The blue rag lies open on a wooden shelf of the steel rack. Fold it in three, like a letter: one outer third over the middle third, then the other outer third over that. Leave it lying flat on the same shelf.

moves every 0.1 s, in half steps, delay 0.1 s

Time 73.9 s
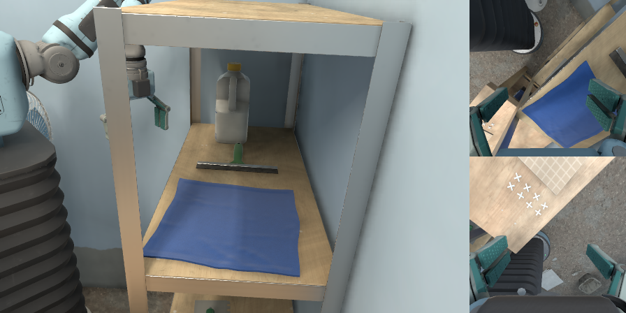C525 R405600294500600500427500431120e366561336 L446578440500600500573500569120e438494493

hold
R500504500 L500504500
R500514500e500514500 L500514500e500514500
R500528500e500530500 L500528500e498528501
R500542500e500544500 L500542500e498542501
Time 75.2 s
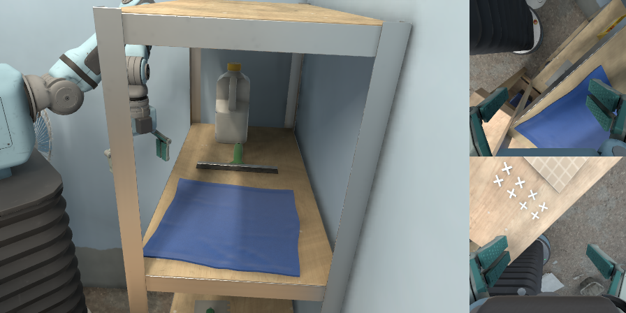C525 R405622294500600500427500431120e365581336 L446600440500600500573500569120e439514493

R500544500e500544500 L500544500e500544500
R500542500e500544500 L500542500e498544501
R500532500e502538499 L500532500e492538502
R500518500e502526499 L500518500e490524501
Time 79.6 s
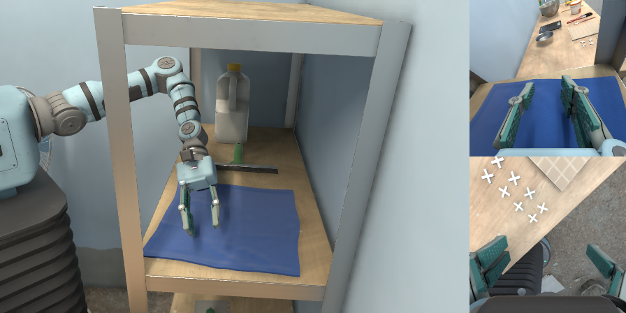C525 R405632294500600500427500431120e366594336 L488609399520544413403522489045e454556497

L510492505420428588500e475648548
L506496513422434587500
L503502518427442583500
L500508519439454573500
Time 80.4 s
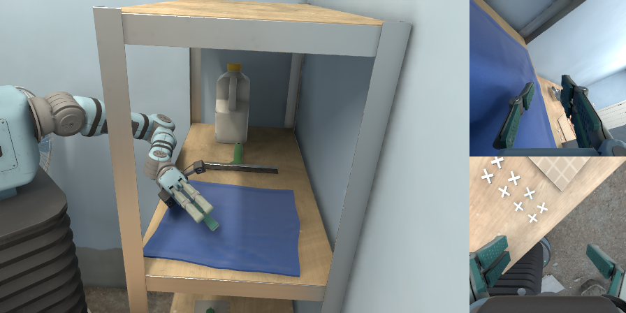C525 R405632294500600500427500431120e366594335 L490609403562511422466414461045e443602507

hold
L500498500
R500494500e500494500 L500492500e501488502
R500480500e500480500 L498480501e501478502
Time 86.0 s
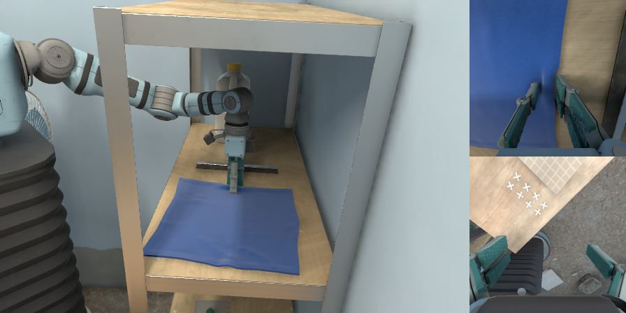C525 R404600294500600500427500431120e366561336 L505619456501600495509505599026e454574489

L501514489501500502490
L501516491501500502490
L502516493500500500492
L502516493500500500495
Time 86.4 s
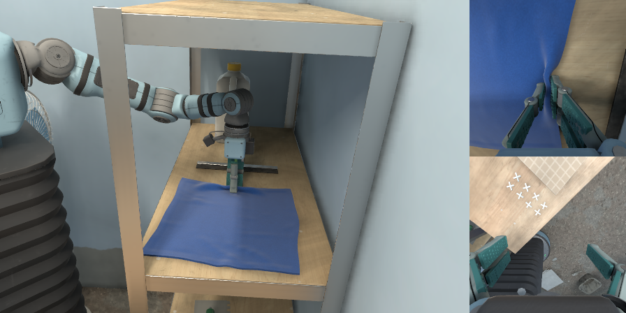C525 R404600294500600500427500431120e366561336 L505619454500600495509505599008e454575487

hold
hold
hold
L500480494504502492500
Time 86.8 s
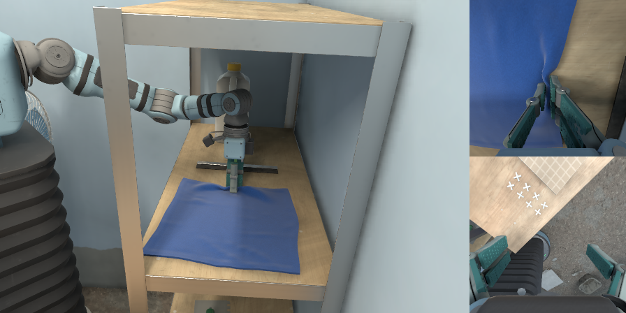C525 R404600294500600500427500431120e366561336 L505619454501600494509505599006e454576486

L498446486505502482500
L494428468501504477490
L490432447497506478500
L486450427493506479500
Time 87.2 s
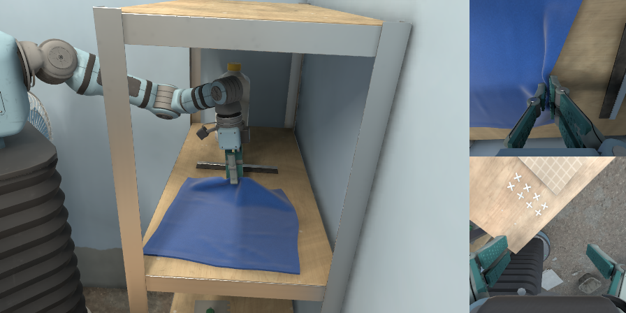C525 R405600294500600500427500431120e366561335 L504608449514599497512502599004e454573489

L486472414491506478500
L488502407491508478500
L492528413494508481500
L494546426499506484500
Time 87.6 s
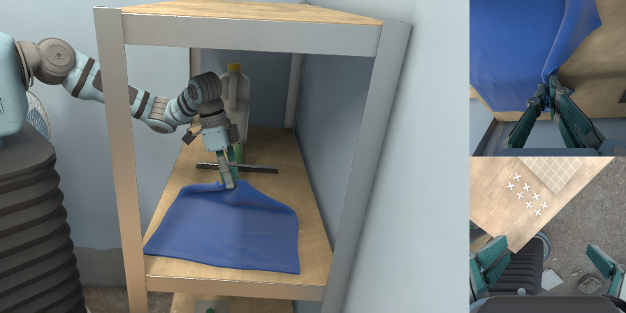C525 R405600294500600500427500431120e366561336 L502605432529595491517504599004e454580479

L494548447502504487500
L494532466505504488500
L494512481505504488500
L495500491504502492500
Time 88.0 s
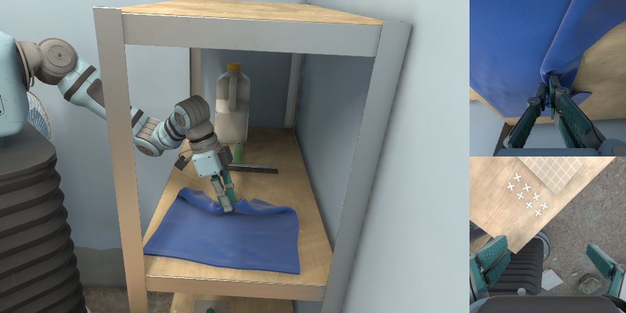C525 R405600294500600500427500431120e366561336 L501613422537592493520500598004e448591467

hold
hold
hold
L498496488494502500529
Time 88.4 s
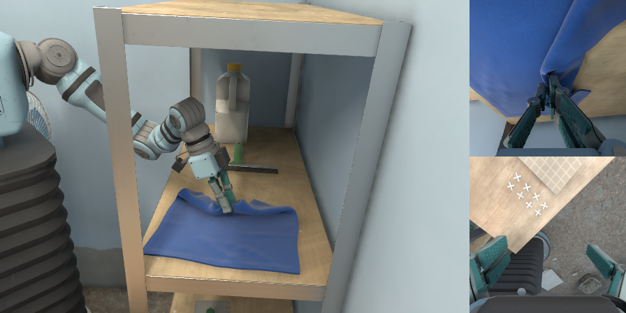C525 R405600294500600500427500431120e366561336 L500613421539592494520498598004e447593465

L496486480489506499500
L496460487487508498500
L496442499486508502516
L484452524490508509500
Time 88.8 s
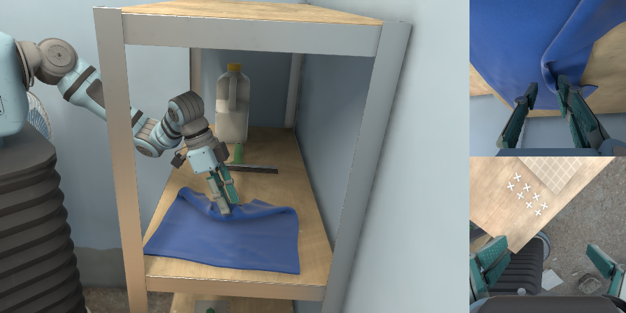C525 R405600294500600500427500431120e366561336 L500607418540590485524505597036e448592466

L471476547499508517500
L456492568507508523500
L446498582513508529500
L443510585515508535500
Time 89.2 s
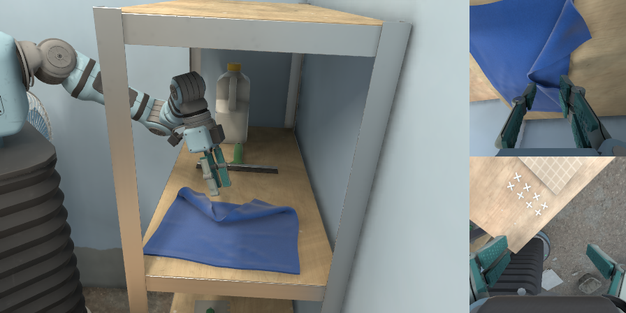C525 R405600294500600500427500431120e366561335 L493602429529594484528508596039e453582480

L444520582518508536500
L456524566515508535500
L474522544510508532500
L486516523505504524500
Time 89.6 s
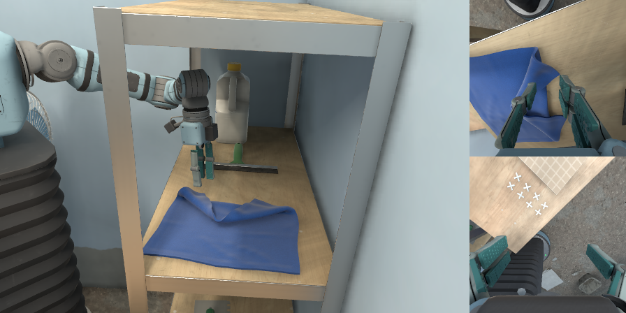C525 R405600294500600500427500431120e366561335 L483606443506600493532505595039e452569497

hold
hold
hold
hold
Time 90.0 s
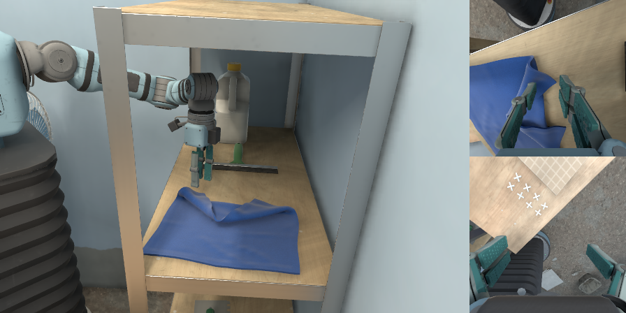C525 R405600294500600500427500431120e366561336 L482608445498600494533506594039e452569497

hold
L504536507
L510568512501500502500
L507566508
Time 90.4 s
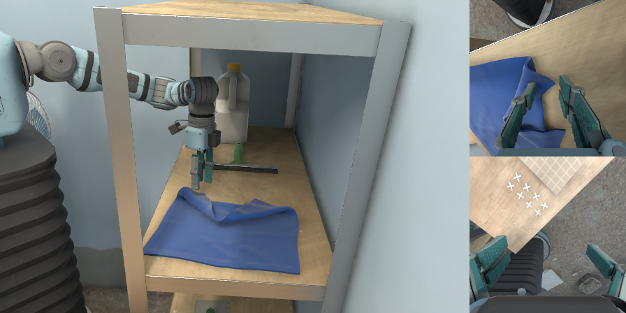C525 R405600294500600500427500431120e366561336 L483613446498600495533506594039e452569497

L503536503
L500518500
L501514502501500497492
L499514498
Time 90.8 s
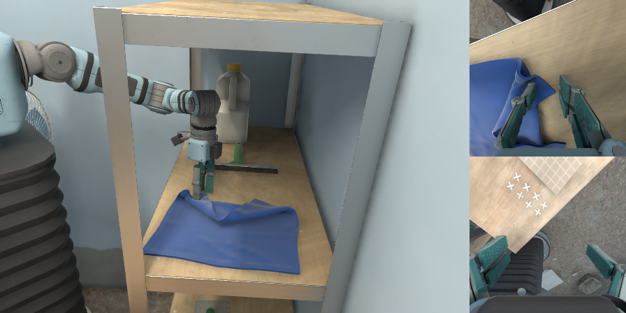C525 R404600294500600500427500431120e366561336 L483618446498600493533507594039e450573497

L499514498503500501485
L499514498503500501500
L499514498504500501490
L499516496
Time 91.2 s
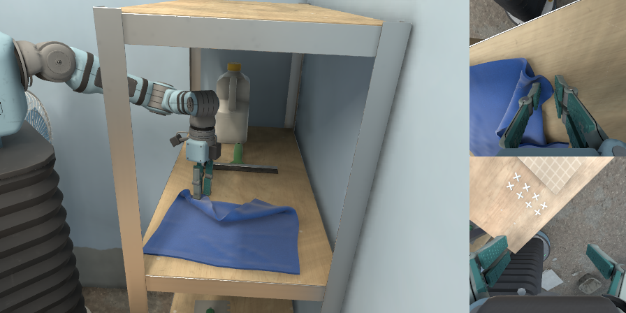C525 R404600294500600500427500431120e366561336 L482618445498600493533507594021e450573497

L499516496502500499492
L499516496502500499493
L501516497
L502516499503500501495
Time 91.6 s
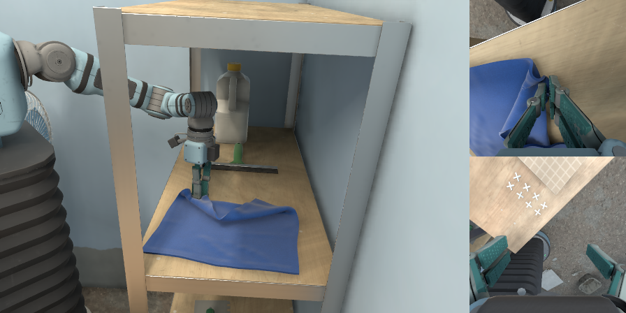C525 R404600294500600500427500431120e366561336 L482618444498600494533507594004e449576495

hold
hold
hold
hold
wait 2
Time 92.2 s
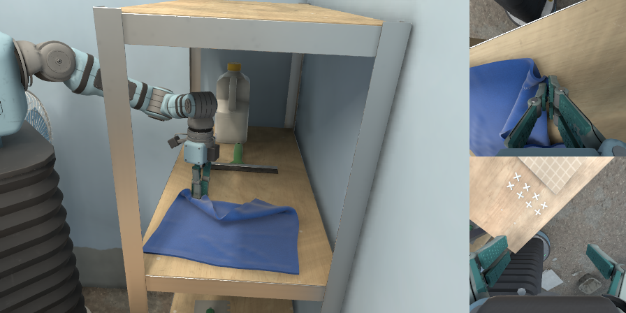C525 R404600294500600500427500431120e366561336 L482619443498600494533507594002e449577494

hold
L500480500503508491500
L497446497504518480500
L485434484501522477500
L469440468495522478500
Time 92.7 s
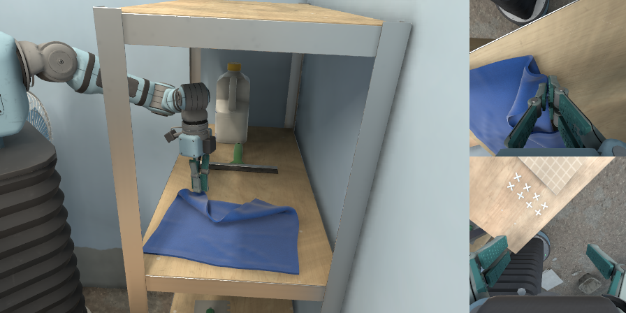C525 R405600294500600500427500431120e366561336 L482612443508600495541501591002e450573496

L455458451492522480500
L450476440488524481500
L452502440486524483500
L457524444485522486500
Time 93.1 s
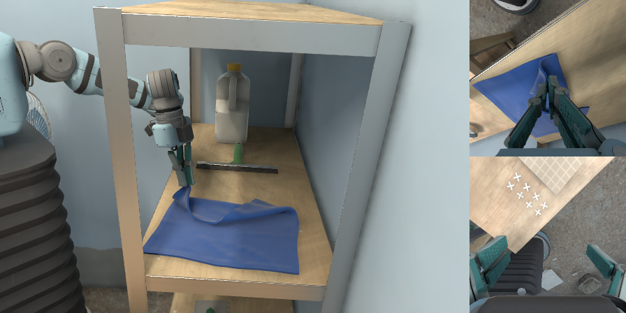C525 R404600294500600500427500431120e366561336 L473604433522597487555499584002e451575493

L465538456488522487500
L474538470493518490500
L485524484496512493500
hold
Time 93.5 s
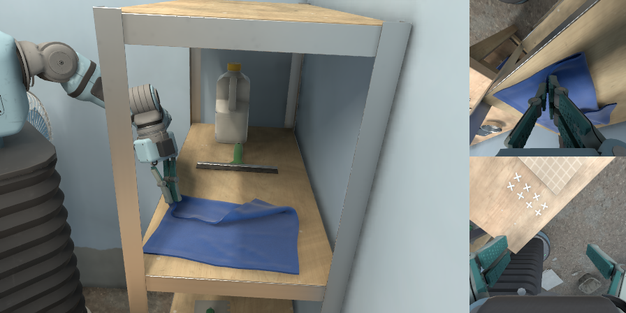C525 R405600294500600500427500431120e366561336 L466611425528593477566499575002e444588489

hold
hold
hold
hold
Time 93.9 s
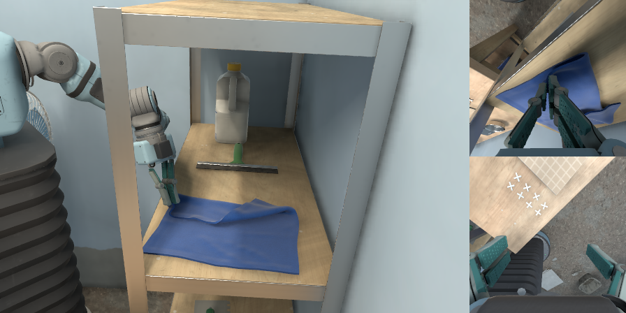C525 R405600294500600500427500431120e366561336 L466611424528593476567499575002e443589489

L500500500502500499526
hold
L498500501500500500500
hold
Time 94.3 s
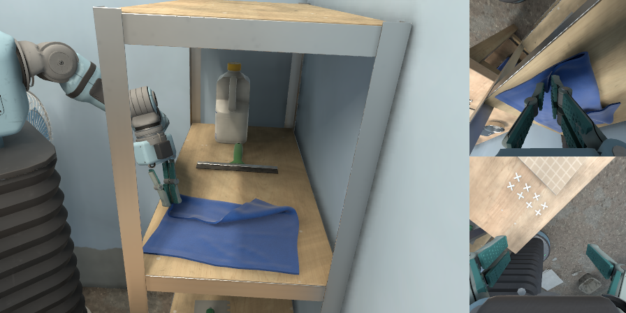C525 R405600294500600500427500431120e366561336 L466612424528593477567498575019e443590487

hold
hold
L499496498500500500506
L496476495497496503500
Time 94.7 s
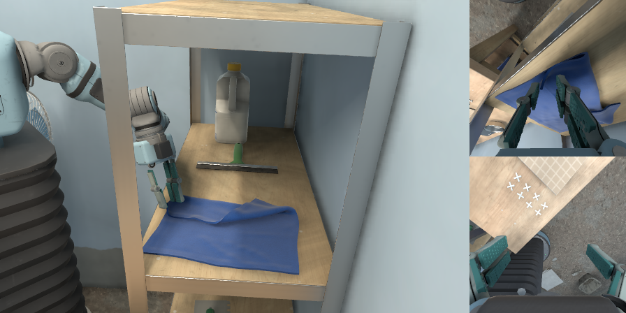C525 R405600294500600500427500431120e366561336 L466612424528593477567498575031e443590488

L494456494492490509505
L520456502493480513500
L555470516498472515500
L592484532503464516500
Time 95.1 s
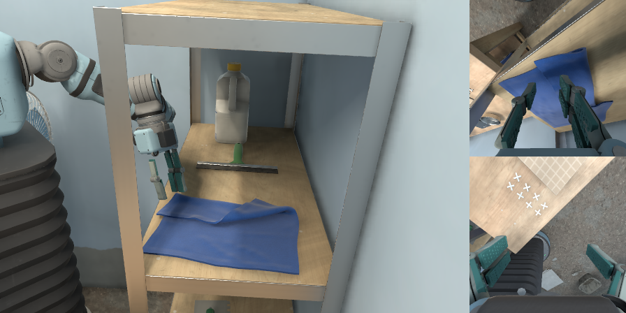C525 R405600294500600500427500431120e366561336 L468604424525594476559505581039e448584488

L618488543503456516500
L630494548503452516500
L635500550501448516500
L626512547500448515500
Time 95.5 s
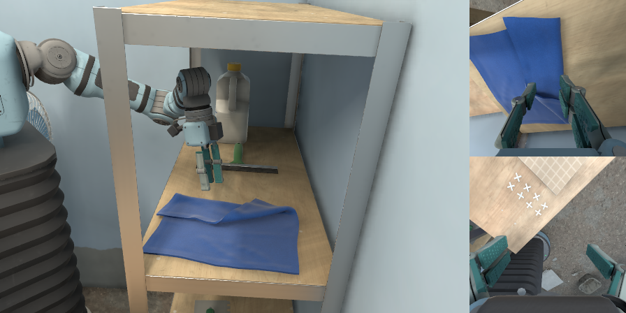C525 R405600294500600500427500431120e366562336 L493602433516597484530510595039e454576486

L616520544502448514500
L590522533505452515500
L562520523507456517500
L530512509509472508500
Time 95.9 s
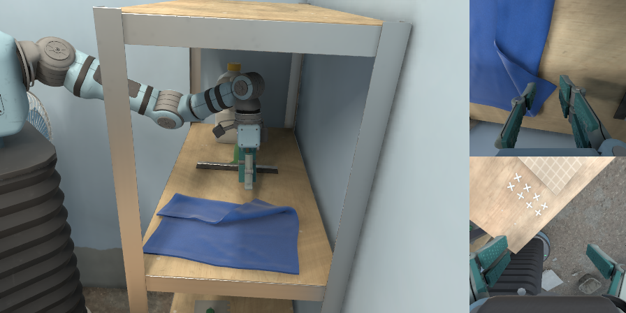C525 R405600294500600500427500431120e366562336 L515607441504599488493512599039e460573472

L511504503
hold
hold
L509534501504500499500
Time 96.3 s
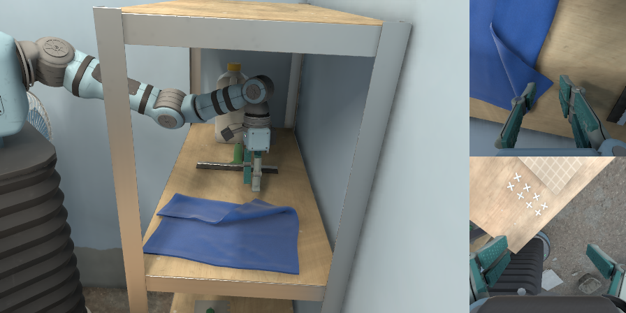C525 R405600294500600500427500431120e366561336 L517608442503600492485509598039e462570465

L515568502504500501500
L512564498
L506540498
L500516500
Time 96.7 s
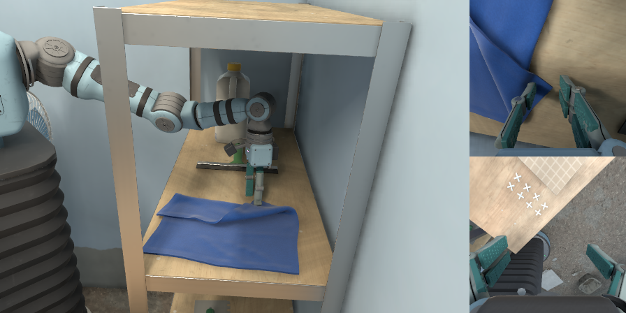C525 R405600294500600500427500431120e366562336 L519618442502600493485507599039e461572462

L498510501501500497491
L499510498
L502510493501500502483
L503510489
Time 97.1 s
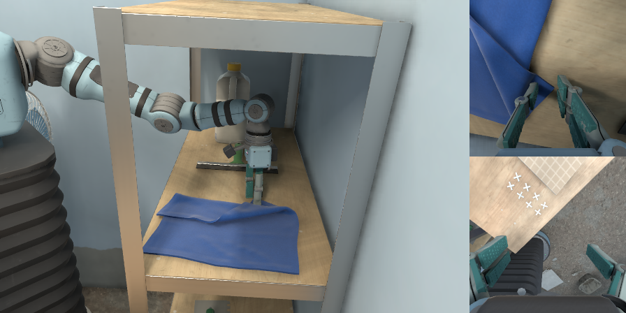C525 R404600294500600500427500431120e366561336 L519619442503600494485506599027e461572462

L503510491500498500490
L501510491500498500490
L502510493500500500492
L502510493500500500494
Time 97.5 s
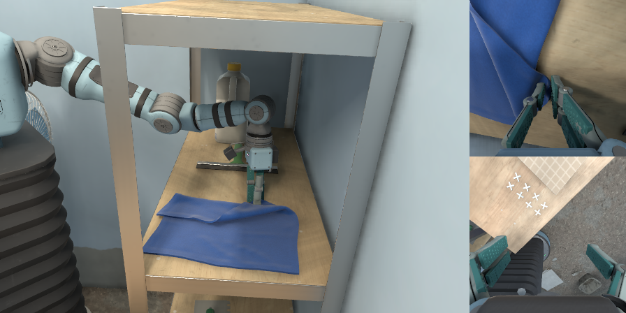C525 R404600294500600500427500431120e366561336 L519619440503600494484507599010e461572461

L503510495
L503512495
hold
hold
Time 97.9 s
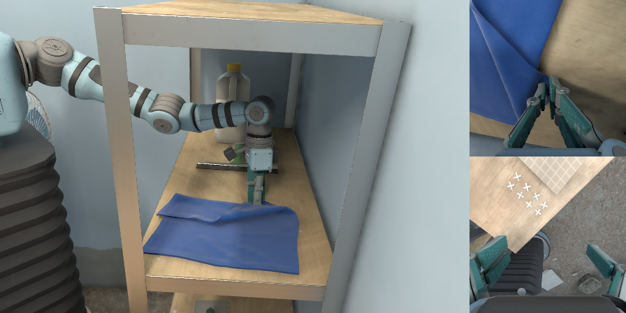C525 R404600294500600500427500431120e366561336 L520619440503600494484507599005e461572460

L502474493510490499500
L505438490519480494500
L515422474522478489500
L522432457519478488500
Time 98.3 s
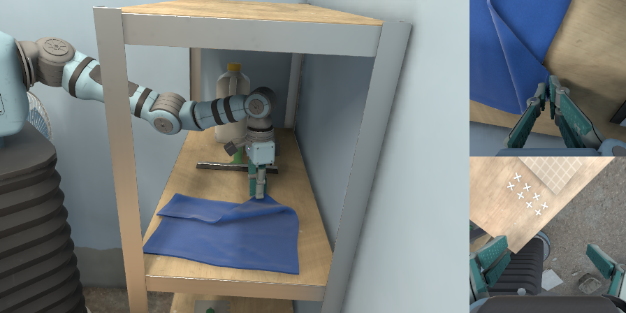C525 R405600294500600500427500431120e366561336 L521611438507600502476499597005e462570457

L531450438515480481500
L538472427513484475500
L542500426511488469500
L541524431508488466500
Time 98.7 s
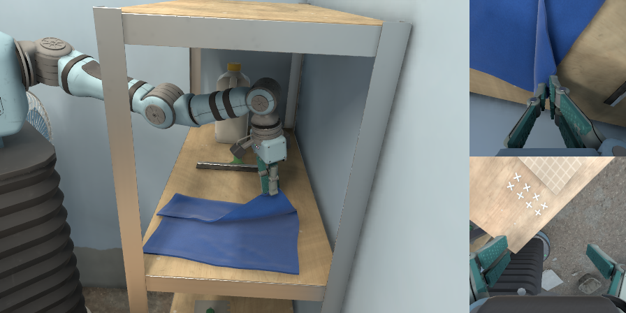C525 R405600294500600500427500431120e366562336 L528603426519597514463494593005e463560441

L535540445508490466500
L525542461508492470500
L514528477504496480500
L505510490
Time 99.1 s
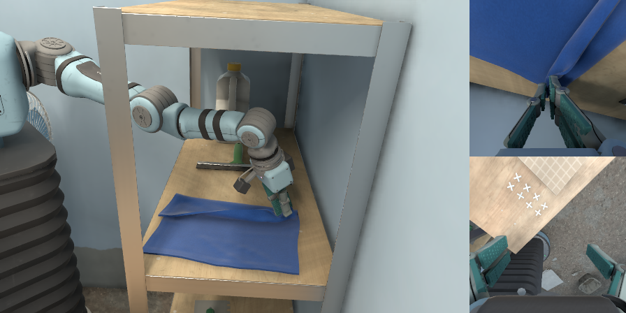C525 R405600294500600500427500431120e366562336 L534611416537590522455496589005e459559430

hold
L500500500497500499500
hold
hold
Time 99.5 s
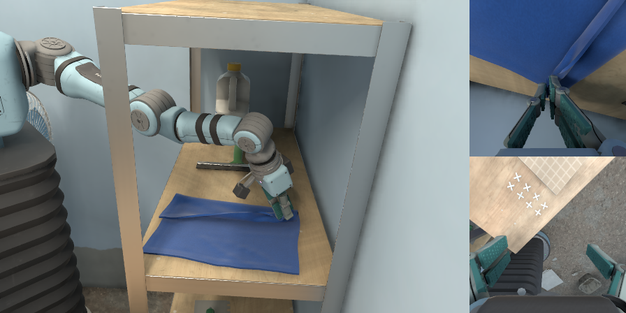C525 R405600294500600500427500431120e366561336 L534611415539590522455498589005e458561430

hold
L500500500500500500523
hold
hold
hold
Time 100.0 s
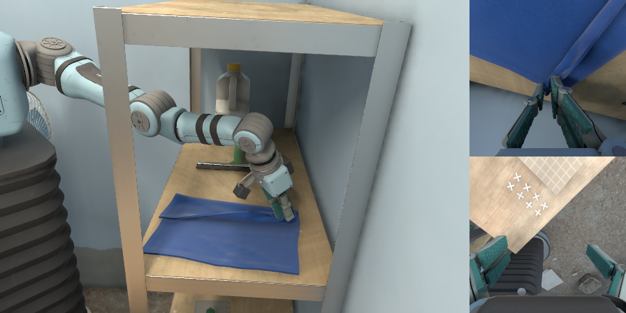C525 R405600294500600500427500431120e366561336 L534611415539590521455498589018e458561430

L500496500502502499506
L502474493503512501500
L504456486506524505511
L495462485509538510500
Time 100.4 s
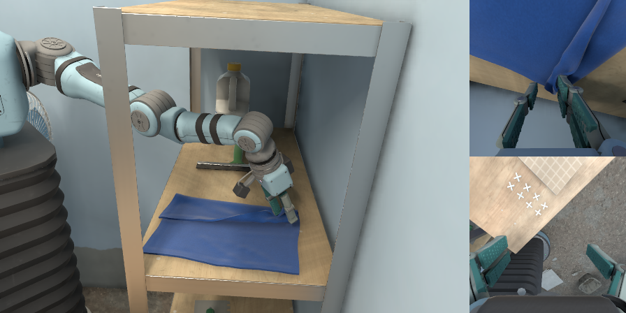C525 R405600294500600500427500431120e366561336 L534609414539590521458497591034e458561430

L485478484515552514500
L475490481519566519500
L470494478522576523500
L466496477524584524500
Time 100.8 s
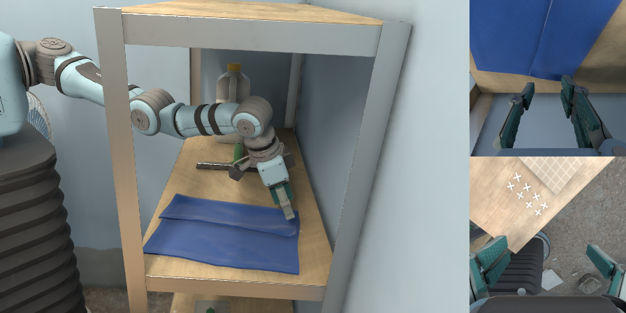C525 R405600294500600500427500431120e366561336 L532603411537591516493486599045e458561430

L465496475526588523500
L462496472526592523500
L459498471525592521500
L459500471523590520500
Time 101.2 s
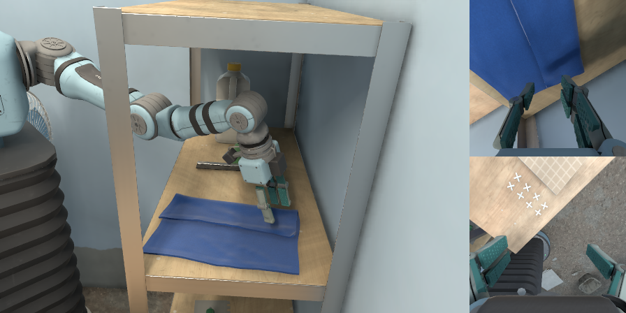C525 R405600294500600500427500431120e366561336 L525602405531594511555473579045e457563428

L459502469523592520500
L459502469520592519500
L459504471520592519500
L461506470518594517500
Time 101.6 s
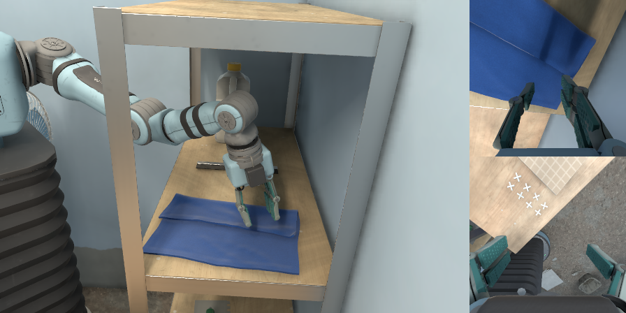C525 R405600294500600500427500431120e366561336 L517602399524597509594474522045e455565426

L461508470517594516500
L462510472515594516500
L464512473513592515500
L464512473513594515500
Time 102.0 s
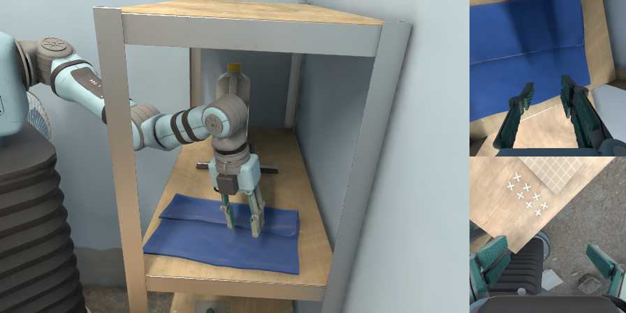C525 R405600294500600500427500431120e366561336 L509604393519598507588486455045e452567423

L467514475510592513500
L470518478510592513500
L473518481508586512500
L478518484505582511500
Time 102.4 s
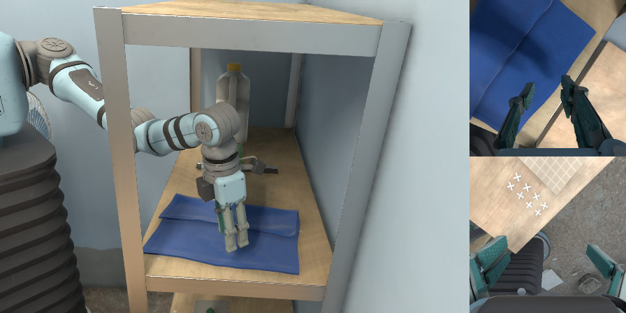C525 R405600294500600500427500431120e366561336 L502607387512599505540499409045e450568420

L486514490505572509500
L494508495502546506500
hold
hold
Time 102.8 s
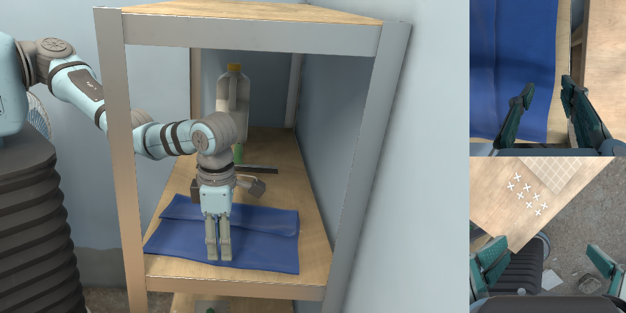C525 R405600294500600500427500431120e366561336 L499610385508600503492504400045e449569419

hold
L491526505500504500500
L485548507500510500500
L489550505
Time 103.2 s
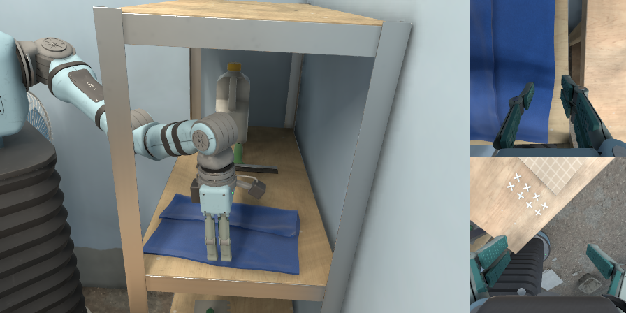C525 R405600294500600500427500431120e366561336 L498612385507600503489503401045e449570420

L495532504
L498518501
L499510503501500502490
L499510504
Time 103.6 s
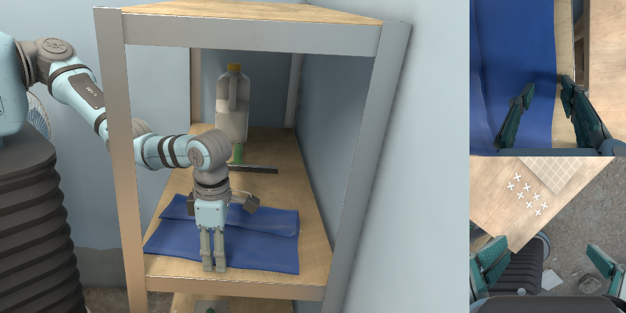C525 R405600294500600500427500431120e366561336 L497618386508600502486503401045e447575422

L500510508501500502483
L503510510
L504510511500500500490
L503510510500500500490
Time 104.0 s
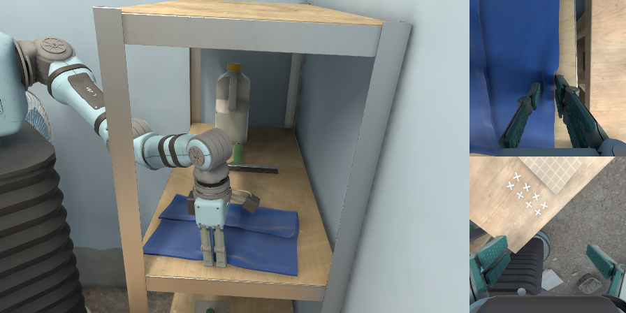C525 R404600294500600500427500431120e366561336 L497618387507600502486503401026e448575422

L503510510500500500490
L503512510500500500492
L502512508500500500495
hold
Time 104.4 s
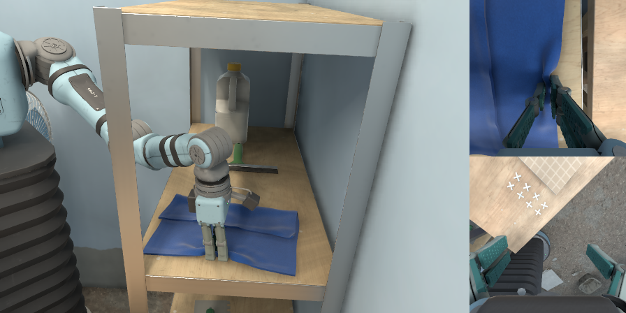C525 R404600294500600500427500431120e366561336 L497619389508600502486503401008e448577424

hold
hold
hold
L505476511470500499500
L507440523442502497500
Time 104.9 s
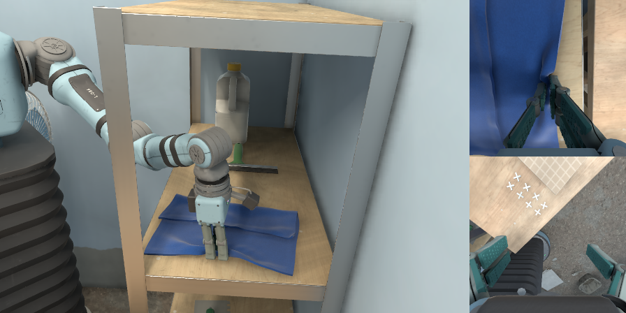C525 R404600294500600500427500431120e366561336 L497618389508600501486502401006e448577424

L509418550442504497500
L509422575459504504490
L511438595475504508500
L511464603488504510500
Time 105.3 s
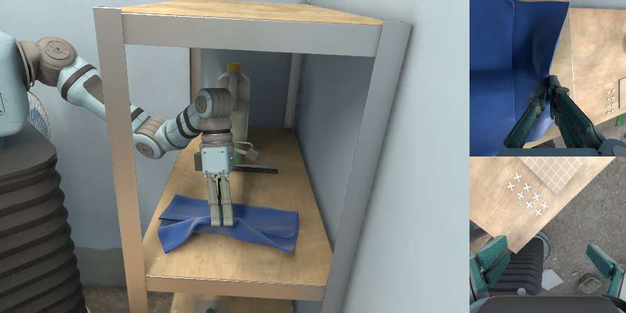C525 R405600294500600500427500431120e366561335 L499603401511593466484467407005e454584449

L514500605499502511500
L516528600505502511500
L515550581507502510500
L511558562507500508500
